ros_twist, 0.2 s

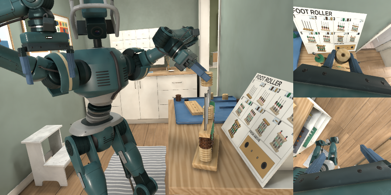R 259 -326 345, 0 0 -100, 0 -100 0, 110. L 537 81 297, 68 26 -68, 35 -94 0, 40. Base. Camera 841 -560 408, -66 71 -25, 74 67 -7

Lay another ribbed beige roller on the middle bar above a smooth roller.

right_twist: {linear: {x: 0.000, y: 0.000, z: 0.000}, angular: {x: 0.00, y: 0.00, z: 0.00}}
right_gripper: {position: 0.110}
left_twist: {linear: {x: 0.021, y: -0.053, z: -0.039}, angular: {x: 0.00, y: 0.00, z: 0.00}}
left_gripper: {position: 0.001}
cmd_vel: {linear: {x: 0.000, y: 0.000}, angular: {z: 0.00}}
